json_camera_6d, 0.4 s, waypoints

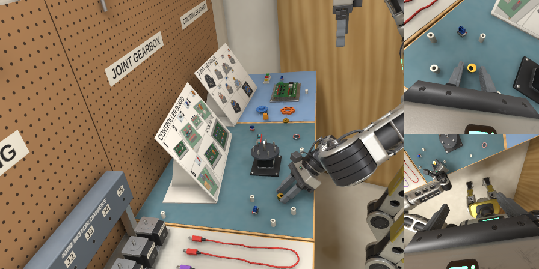R 399 -282 909, 17 85 50, 41 -53 75, 110. L 254 190 1010, -60 72 35, -9 -49 87, 36. Base. Camera 728, -18 -85 -50
{"right": {"position": [0.399, -0.282, 0.909], "rotation": [-0.895, -0.075, 0.439, 0.409, -0.526, 0.745], "gripper": 0.110}, "left": {"position": [0.254, 0.190, 1.010], "rotation": [-0.799, -0.484, -0.357, -0.087, -0.494, 0.865], "gripper": 0.036}, "base": [0.000, 0.000, 0.000]}

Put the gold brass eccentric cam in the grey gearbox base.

{"right": {"position": [0.399, -0.282, 0.909], "rotation": [-0.895, -0.075, 0.439, 0.409, -0.526, 0.745], "gripper": 0.110}, "left": {"position": [0.251, 0.175, 1.001], "rotation": [-0.976, -0.134, -0.174, -0.087, -0.493, 0.866], "gripper": 0.036}, "base": [0.000, 0.000, 0.000]}
